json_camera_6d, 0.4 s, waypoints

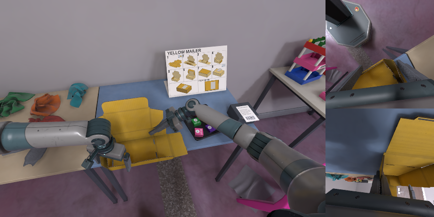R -61 124 834, -83 51 24, 20 66 -72, 2. L -215 244 687, -6 66 75, -97 -20 11, 128. Base. Camera 1515, 0 -69 -73
{"right": {"position": [-0.061, 0.124, 0.834], "rotation": [0.525, 0.550, 0.650, 0.198, 0.664, -0.721], "gripper": 0.002}, "left": {"position": [-0.215, 0.244, 0.687], "rotation": [-0.223, 0.722, -0.655, -0.973, -0.203, 0.107], "gripper": 0.128}, "base": [0.000, 0.000, 0.000]}

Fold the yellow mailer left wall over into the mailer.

{"right": {"position": [-0.060, 0.131, 0.838], "rotation": [0.530, 0.548, 0.647, 0.199, 0.662, -0.723], "gripper": 0.000}, "left": {"position": [-0.184, 0.228, 0.688], "rotation": [-0.148, 0.721, -0.677, -0.948, -0.299, -0.110], "gripper": 0.128}, "base": [0.000, 0.000, 0.000]}
